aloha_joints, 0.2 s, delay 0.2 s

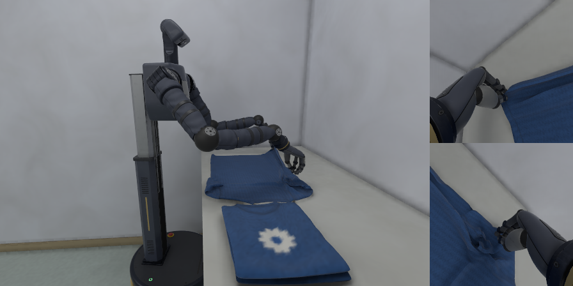R joints 42 31 -51 81 36 -52 21, 643 -165 78, 7 2 -100, 95 32 7, 0, tips 13 45 121, 24 51 126, 2 52 126, -13 51 122, -28 53 109. L joints 24 18 -7 79 9 -63 16, 639 325 57, 5 1 -100, -98 -20 -5, 0, tips 14 -36 125, 21 -50 126, 4 -51 126, -13 -47 122, -28 -49 109. Torso joints 802. Base. Camera 378 -1178 447, -9 97 -23, 100 9 -2
[0.420, 0.319, -0.119, 1.381, 0.163, -1.099, 0.286, 0.00, 0.014, -0.036, 0.125, 0.021, -0.050, 0.126, 0.004, -0.051, 0.126, -0.013, -0.047, 0.122, -0.028, -0.049, 0.109, 0.725, 0.540, -0.884, 1.408, 0.620, -0.907, 0.366, 0.00, 0.013, 0.045, 0.121, 0.024, 0.051, 0.126, 0.002, 0.052, 0.126, -0.013, 0.051, 0.122, -0.028, 0.053, 0.109, 0.802, 0.000, 0.000, 0.000]

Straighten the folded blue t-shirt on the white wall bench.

[0.420, 0.319, -0.119, 1.381, 0.163, -1.099, 0.286, 0.00, 0.020, -0.077, 0.104, 0.018, -0.027, 0.113, 0.005, -0.039, 0.119, -0.013, -0.047, 0.122, -0.027, -0.049, 0.109, 0.709, 0.528, -0.879, 1.403, 0.582, -0.918, 0.411, 0.34, 0.013, 0.023, 0.124, 0.023, 0.072, 0.127, 0.002, 0.069, 0.126, -0.013, 0.069, 0.122, -0.028, 0.068, 0.110, 0.802, 0.000, 0.000, 0.000]
